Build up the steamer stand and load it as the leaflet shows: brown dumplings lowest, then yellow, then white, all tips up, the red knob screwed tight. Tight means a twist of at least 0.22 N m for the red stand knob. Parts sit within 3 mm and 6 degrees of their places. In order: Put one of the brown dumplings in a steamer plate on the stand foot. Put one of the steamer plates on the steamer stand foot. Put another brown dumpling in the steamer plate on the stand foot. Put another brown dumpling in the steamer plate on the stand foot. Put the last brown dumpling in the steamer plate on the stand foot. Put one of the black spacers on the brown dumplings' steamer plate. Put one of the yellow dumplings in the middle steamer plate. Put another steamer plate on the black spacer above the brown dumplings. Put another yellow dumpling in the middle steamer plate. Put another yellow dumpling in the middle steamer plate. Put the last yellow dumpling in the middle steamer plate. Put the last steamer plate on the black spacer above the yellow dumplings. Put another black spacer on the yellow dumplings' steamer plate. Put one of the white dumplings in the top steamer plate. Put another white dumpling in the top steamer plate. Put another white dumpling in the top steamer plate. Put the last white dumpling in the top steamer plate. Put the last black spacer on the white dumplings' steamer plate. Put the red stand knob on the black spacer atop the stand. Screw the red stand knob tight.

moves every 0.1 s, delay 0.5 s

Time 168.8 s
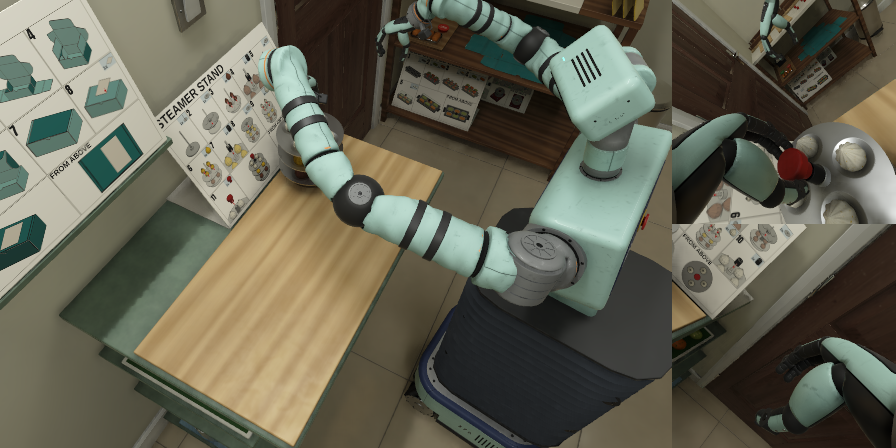C553 R538692530500600500412500547043t513512604i520567605m505568606e626681524 L485685465500600499482499402034t513483604i520435605m505437605e511665382

L501499499500451500500
L501498499500451500500
L501498499500451500500
L502497499499451500500
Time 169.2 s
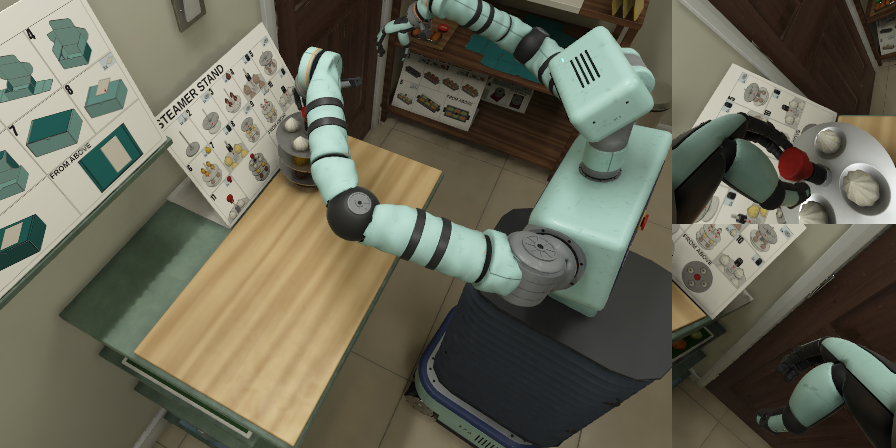C553 R538692530500600500412500547043t513512604i520567605m505568606e625681524 L485685465500600499553500415037t512486604i520435605m505435605e509659374

L502498499499452500500t500498500i500502500m500502500
L502498499499459501500t500492500i500508500m500507500
L502498499499467501500t500494501i500506501m500506501
L502498498500481500500t501496500i500499500m500499500
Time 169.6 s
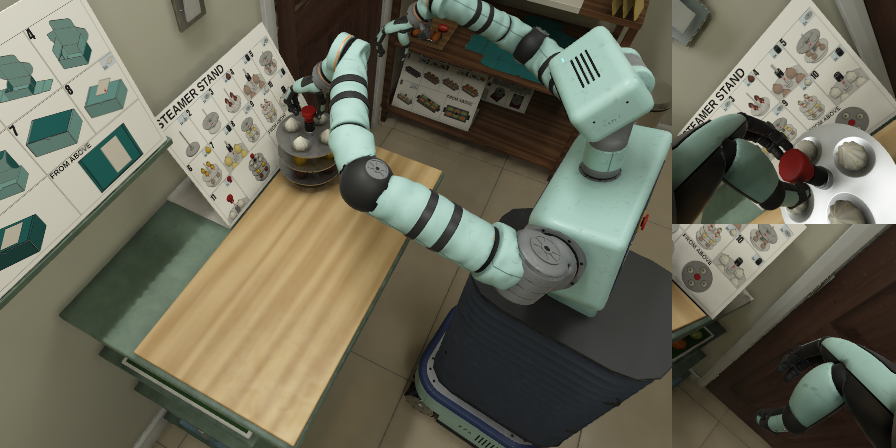C553 R538692530500600500412500547043t513512604i520567605m505568606e625681524 L485685465501600500596499473038t512486604i520435605m505435605e515649384

Lt502492498i500499499m500499499
L500500497500499500500t502488497i499502498m500501498
Li499503499
Lt502487498i500505500m500505500
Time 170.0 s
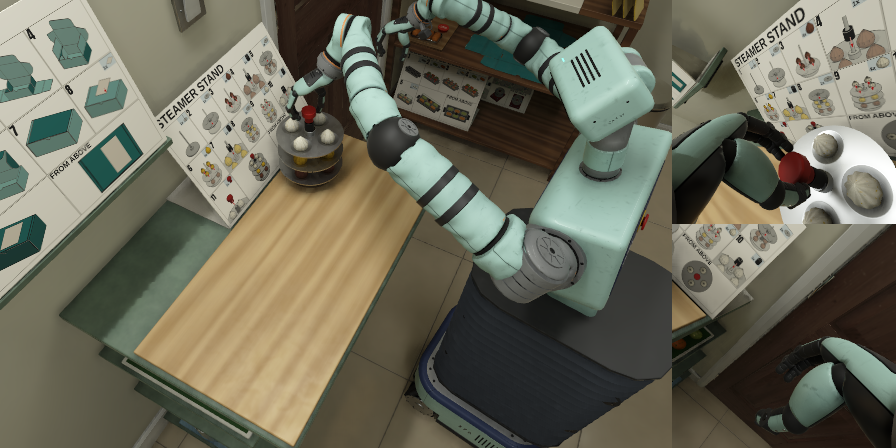C553 R538692530500600500412500547043t513512604i520567605m505568606e625681524 L485685465500600500591500542035t512485604i520438605m505437605e527646402

L500499496500503500500i500504500m500504500
L500499496500514500500t502487498i500505500
L500499497500526499500t502487497
L500500497500538499500
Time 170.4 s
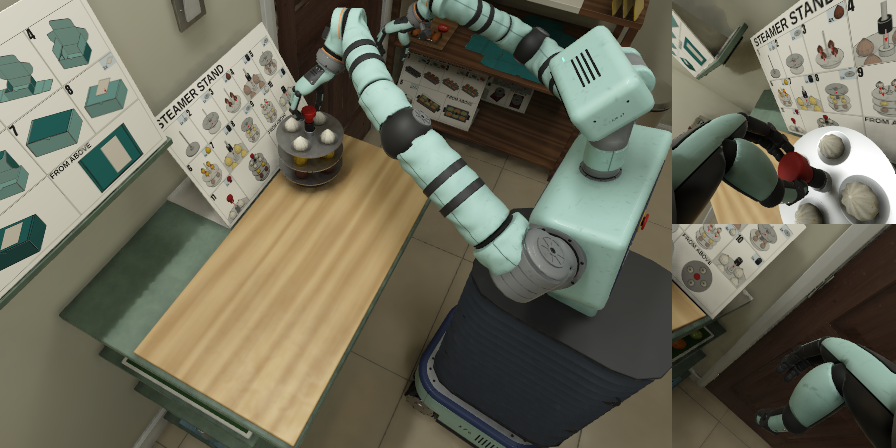C553 R538692530500600500412500547043t513512604i520567605m505568606e625681524 L485685466500600500583500556030t512482604i520440604m505439604e532649408

L500500497500546499500t500487497
L500499497500549500500
L499499497500549500500
L500499497500549499500e480519468
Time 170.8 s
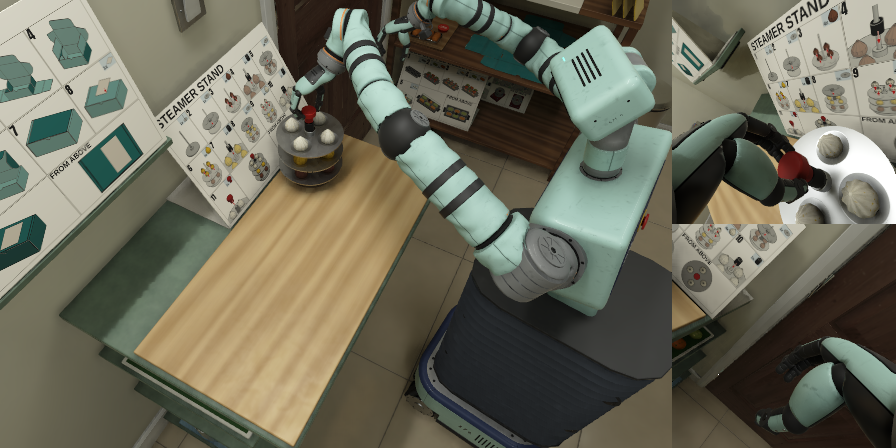C553 R538692531500600500412500547043t513512604i520567605m505568606e625681524 L486685466499600500587501549027t512481604i520441605m505442604e530647405

L500499498500549499500
L500499498501550500500
L500499497501550500500
L500499498501549499500t498489497i499507498m500504499
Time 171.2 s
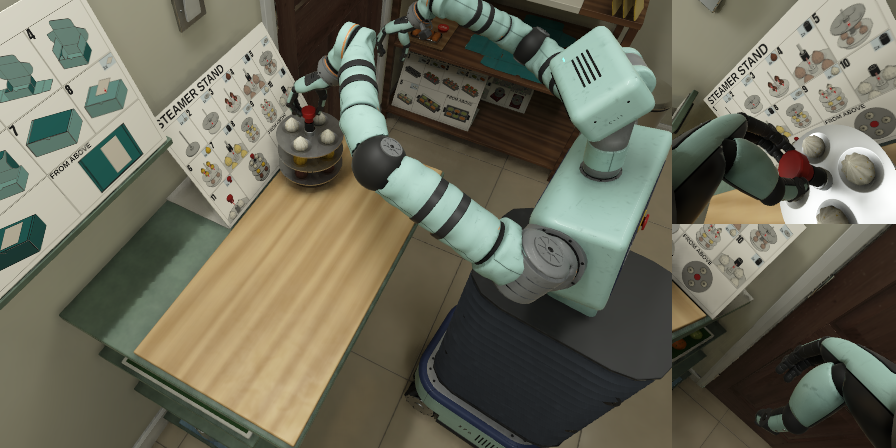C553 R538692530500600500412500547043t513512604i520567605m505568606e625681524 L486685466500600499599500488026t514480604i520441605m505441604e517648388

L500499498500549499500
L500499498500549500500
L500499498501548500500
L500499498501542500500
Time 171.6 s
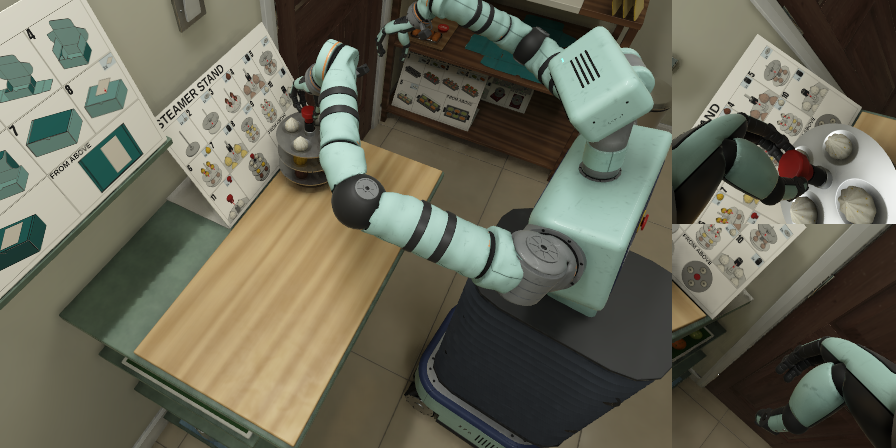C553 R538692530500600500412500547043t513512604i520567605m505568606e625681524 L486685466500600499565500424026t513480604i520440605m505441605e510656375

L501499498500534500500t499493499i499506499
L501499498500520500500t500498500i500502500m500502500
L502500497500508500500t500501500i500499500m500499500
Lt500501500m500498500
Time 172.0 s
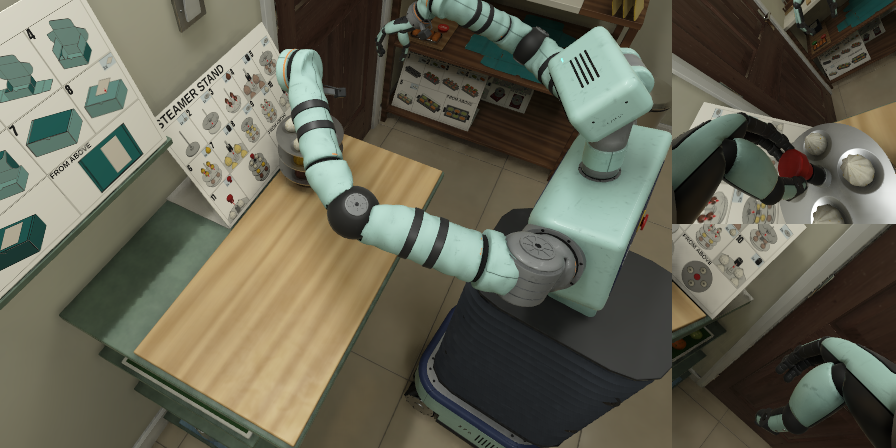C553 R538692530500600500412500547043t513512604i520567605m505568606e625681524 L485685465500600499497499400026t512479604i520439605m505440605e509665379

L501500497500499500500t500502500i500498500m500498500
L502499497500487501500t500502500i500498500m500498500
L502499497500473501500t500503500i500497500m500497500
L502499497501462500500m500498500
